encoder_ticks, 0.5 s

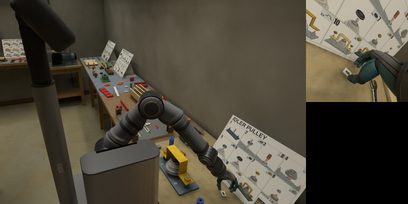R joints 103 32 -11 108 43 5 -38, -126 -465 45, 0 0 -100, -41 -91 0, 35, tips 13 16 104, 18 63 106, 4 63 105. Torso joints 582. Base. Camera -594 107 765, 83 -37 -42, -40 -91 2
3222,2415,1922,3272,2543,2107,1612,35,13,16,104,18,63,106,4,63,105,582,0,0,2048

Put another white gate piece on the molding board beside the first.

3262,2434,1970,3271,2546,2078,1596,35,13,15,104,18,63,106,4,63,105,582,0,0,2048
